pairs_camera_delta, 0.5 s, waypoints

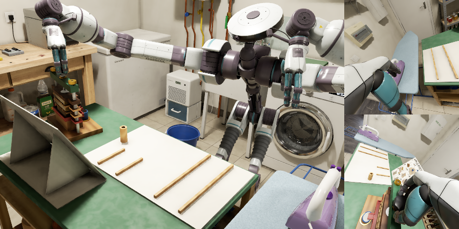R -458 -194 1273, -2 89 45, 31 43 -85, 45, tips 22 24 153, 34 90 155, 9 90 154. L 401 -72 1074, -3 90 44, 18 -43 88, 119, tips 21 14 152, 30 -130 154, 6 -130 154. Camera 684, 3 -90 -44

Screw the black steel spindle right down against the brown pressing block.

R: position x=+0 y=+0 z=-1 rotation rx=-1.5 ry=+49.8 rz=+24.8 grip=-14 thumb thumb_x=+0 thumb_y=+13 thumb_z=-2 index index_x=-1 index_y=-7 index_z=-2 middle middle_x=-1 middle_y=-6 middle_z=-2 | L: position x=+0 y=-1 z=+1 rotation rx=-0.2 ry=+0.7 rz=+0.3
